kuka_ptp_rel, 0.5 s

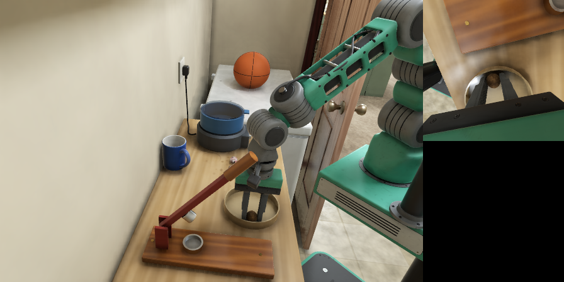R joints -70 12 25 97 0 46 -64, 211 423 25, 0 0 -100, 71 70 0, 29. Torso joints 530. Camera -156 894 588, 66 -56 -50, -62 -78 6

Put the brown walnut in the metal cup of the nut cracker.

PTP_REL {A1 -0.87, A2 -4.38, A3 -3.36, A4 -0.24, A5 0.03, A6 7.98, A7 0.84}
GRIP(21.5)
